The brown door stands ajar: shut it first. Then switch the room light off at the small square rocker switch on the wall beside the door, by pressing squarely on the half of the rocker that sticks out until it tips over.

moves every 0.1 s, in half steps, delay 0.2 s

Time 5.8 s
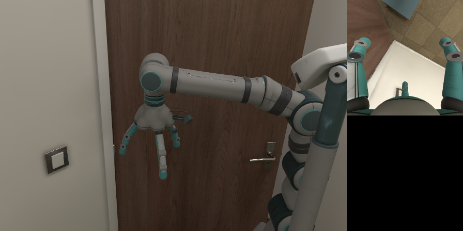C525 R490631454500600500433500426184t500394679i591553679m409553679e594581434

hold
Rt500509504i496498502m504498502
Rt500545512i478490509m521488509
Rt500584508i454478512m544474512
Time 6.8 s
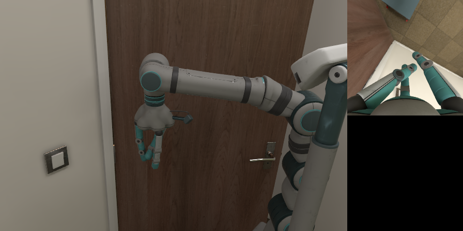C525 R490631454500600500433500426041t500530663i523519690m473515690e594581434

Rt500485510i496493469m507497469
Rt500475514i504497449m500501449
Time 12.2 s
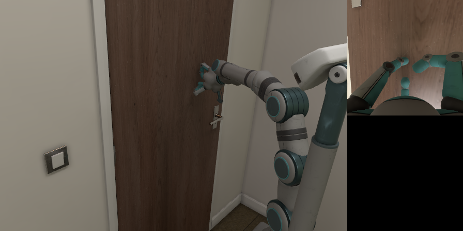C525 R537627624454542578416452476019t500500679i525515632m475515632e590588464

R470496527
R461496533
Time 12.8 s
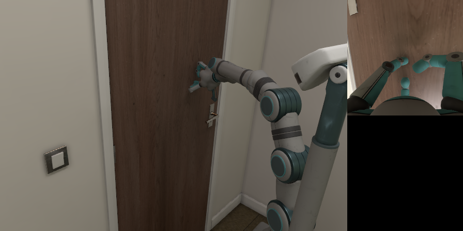C525 R534627626453543577417448479019t500500679i525515632m475515632e588590468

R499502502
Rt500501500
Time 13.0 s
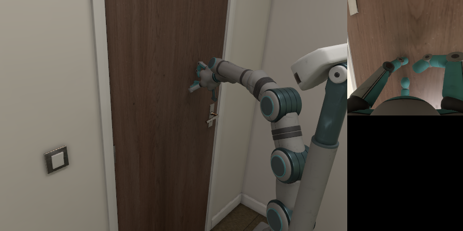C525 R535627627453543577417448479019t500500679i525515632m475515632e588590468

hold
R499502498t500501499
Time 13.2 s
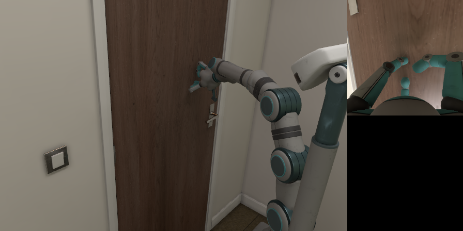C525 R535627627453543577417448479019t500500680i525515632m475515632e588590468

hold
R506500484
R521498455499498502500
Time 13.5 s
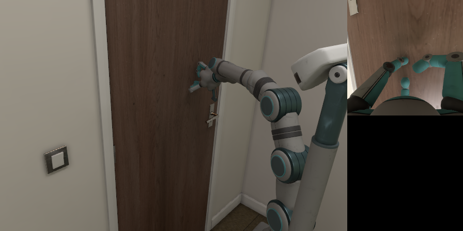C525 R534628626453543577417448479019t500500679i525515632m475515632e588590468

R524496427495498505500
R509502407491500506500
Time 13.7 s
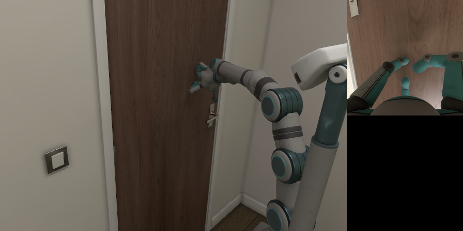C525 R536627622452543577418447479019t500500679i525515632m475515632e590588464

R487508396487502507500
R470510394486502508500
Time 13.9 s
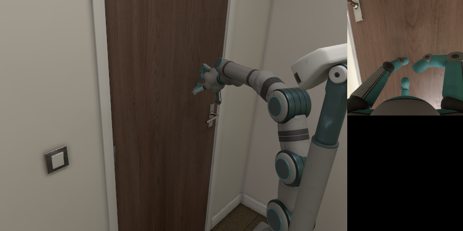C525 R538627612451544576419444480019t500500679i525515632m475515632e593585455

R455512398486502508500
R446512403486502508500
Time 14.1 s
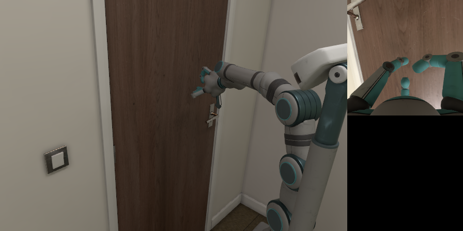C525 R535629600451546574421441484019t500500679i525515632m475515632e596583446

R440512406486502508500
R439512410486502510500
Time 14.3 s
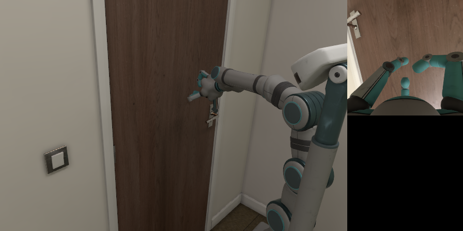C525 R529630589450548572423438488019t500500679i525515632m475515632e598583438

R437516411486502510500
R436516413488502509500
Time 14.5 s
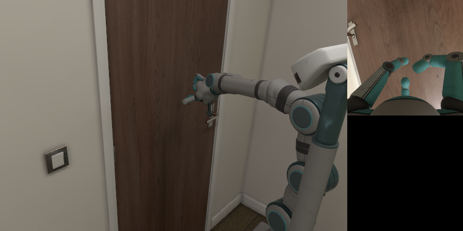C525 R522632579449550570425434492019t500500679i525515632m475515632e601582433

R432516414488502509500
R430516415488502509500
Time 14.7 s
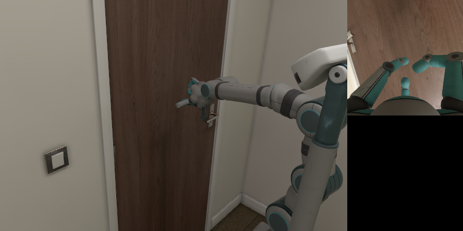C525 R514634567448552568428431497019t500500679i525515632m475515632e605583429

R430516413488502511500
R430516413488502511500
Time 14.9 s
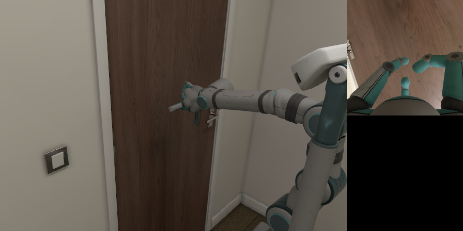C525 R506636557447553566430429501019t500500679i525515632m475515632e608583426

R428516415488502511500
R429518417488502511500
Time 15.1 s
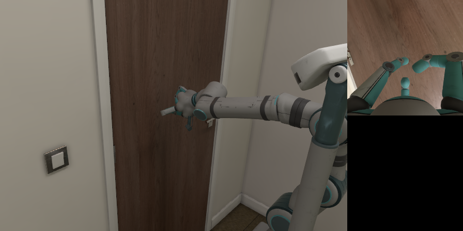C525 R498637548446553565433426505019t500500679i525515632m475515632e611585425

R429518417488502511500
R427516418488502511500
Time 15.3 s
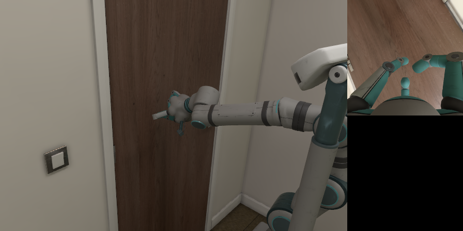C525 R492639541445554564435424508019t500500679i525515632m475515632e612586426

R427516418488502511500
R427516420491502513500
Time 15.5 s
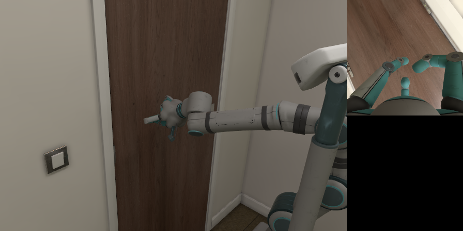C525 R482641529443554562439422513019t500500679i525515632m475515632e613587427

R425518420491502513500
R425518420491502513500
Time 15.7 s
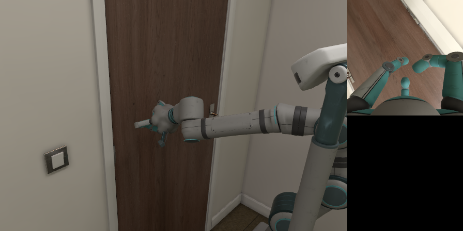C525 R474643520442554561443420516019t500500679i525515632m475515632e612588429

R426518422491502513500
R426518422491502513500
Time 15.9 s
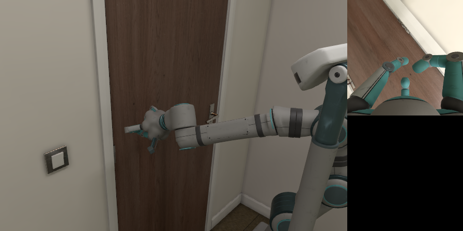C525 R467645513441553561446418519019t500500679i525515632m475515632e609589431

R425516420491502513500
R425516420491502513500
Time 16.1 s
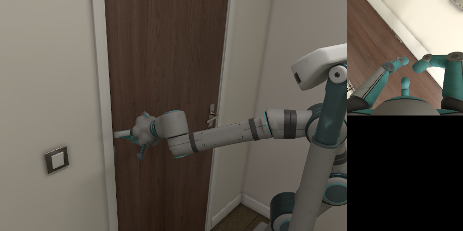C525 R457647502439552560451416523019t500500679i525515632m475515632e605590433

R423514421491502513500
R423514421491500513500
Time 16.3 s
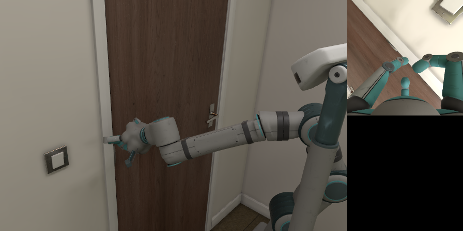C525 R449649493437551559455415527019t500500679i525515632m475515632e599590434

R422512421491500515500e442504499
R421510426491502515500
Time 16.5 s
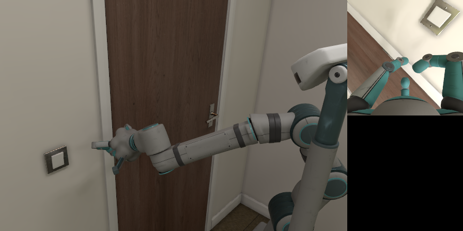C525 R440650484435550558460414530019t500500679i525515632m475515632e593592434

R422510431493502512500
R425506441494500510500
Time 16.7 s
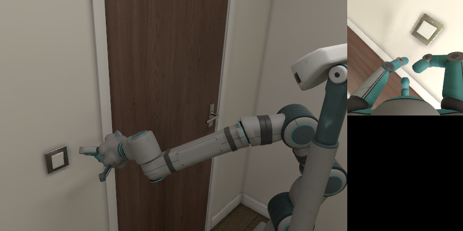C525 R431651475434549557465413534019t500500679i525515632m475515632e585592434

R435504455496500507500
R450500474497498505500
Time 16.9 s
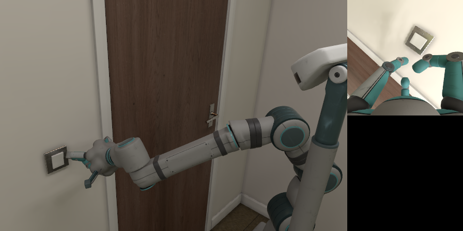C525 R425652470433548557467412535019t500500679i525515632m475515632e578594433

R468498488499498504500
R487498497
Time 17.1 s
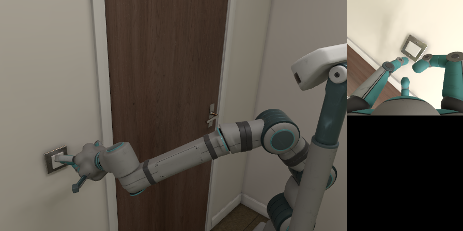C525 R419652467432548556468412536019t500500679i525515632m475515632e573595432

R498500501
hold
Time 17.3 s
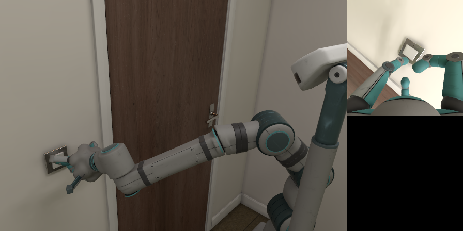C525 R417652467432547556469412536019t500500679i525515632m475515632e571596432

R500500500
R491498506
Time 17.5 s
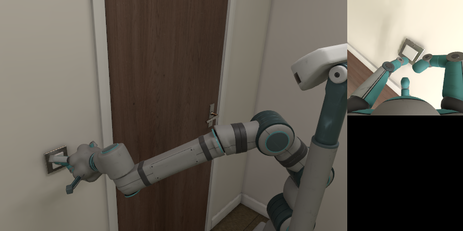C525 R417652467431547556469412536019t500500679i525515632m475515632e571596432

R473498522
R458500536
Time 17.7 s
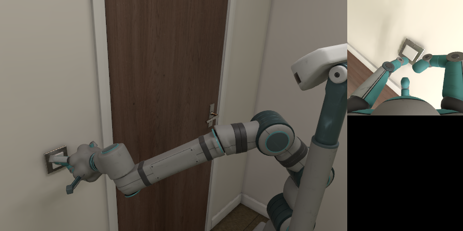C525 R416652467431547556469412536019t500500679i525515632m475515632e571596432

R455502541
R462498535
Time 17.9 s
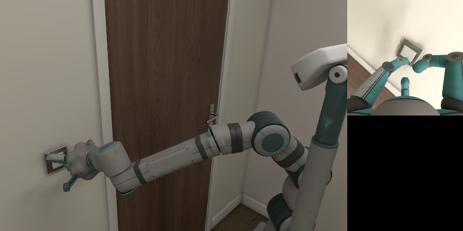C525 R410652472432547556469412536019t500500679i525515632m475515632e566598432

R473498524
R483500515
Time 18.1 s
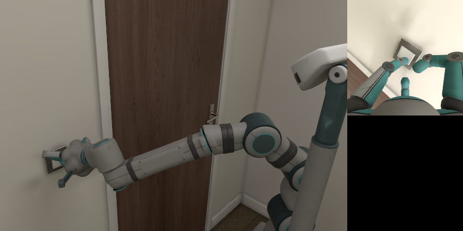C525 R407652475432547556469412536019t500500679i525515632m475515632e562599433

R488498511
R492498508
